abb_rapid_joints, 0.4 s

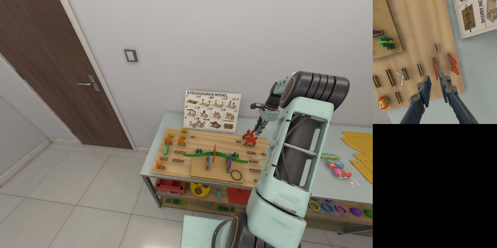R joints 22 47 0 71 0 61 -111, 596 -233 170, 0 0 -100, 100 -2 0, 22. Torso joints 354. Base. Camera 2 145 735, 73 9 -68, 12 -99 0
MoveAbsJ [22.1,47.2,-0.3,71.4,0.3,61.1,-111.4], vmax, fine, tool0;
g_MoveTo 22.0;
Set_torso [353.6];
Set_base [0.0,0.0,0.0];

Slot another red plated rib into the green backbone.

MoveAbsJ [22.2,47.5,-0.3,71.4,0.3,60.7,-111.3], vmax, fine, tool0;
Set_base [0.0,-0.1,0.0];
